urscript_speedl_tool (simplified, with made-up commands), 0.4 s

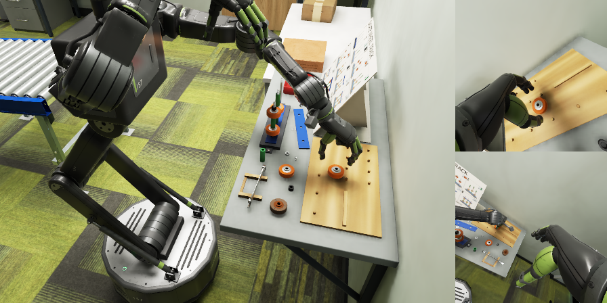R 4 318 706, 0 100 0, 96 0 -27, 96, tips 15 -12 123, 21 106 124, 4 106 125, -13 107 122, -28 104 102. L 293 714 762, -1 100 -3, -96 -1 27, 62, tips 15 -9 125, 23 -86 126, 6 -86 126, -10 -40 66, -21 -39 59. Base. Camera 1599, -2 67 75, 100 3 0

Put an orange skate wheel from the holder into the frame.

right: speedl(in_tool([0.000, 0.000, 0.000, 0.00, 0.00, 0.00]), a=5)
right: rq_move(0)
right: set_thumb([0.000, 0.000, 0.000])
right: set_index([0.000, 0.000, 0.000])
right: set_middle([0.000, 0.000, 0.000])
right: set_ring([0.000, 0.000, 0.000])
right: set_little([0.000, 0.000, 0.000])
left: speedl(in_tool([-0.016, -0.015, 0.017, 0.01, -0.05, 0.00]), a=5)
left: rq_move(85)
left: set_thumb([0.000, 0.000, 0.000])
left: set_index([0.000, 0.000, 0.000])
left: set_middle([0.000, 0.000, 0.000])
left: set_ring([0.000, 0.000, 0.000])
left: set_little([0.000, 0.000, 0.000])
set_base([0.000, 0.000, 0.000])
